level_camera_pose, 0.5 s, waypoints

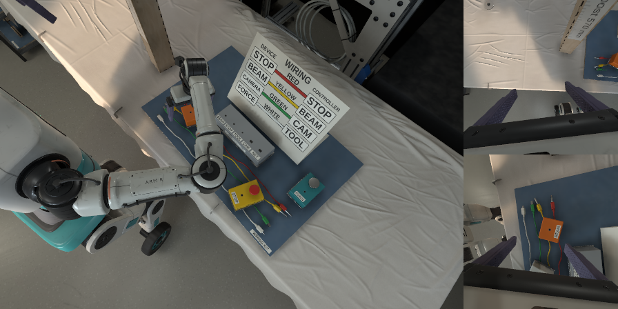R -159 836 488, -23 97 5, 88 19 43, 128. L -634 612 739, 16 96 24, 83 0 -56, 128. Base. Camera 976, 0 93 36, 100 0 0
R460709372477597505588519543128 L341653435516596524583500444128 B500500500

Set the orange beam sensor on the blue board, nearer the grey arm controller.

R460710383500600500594500534128
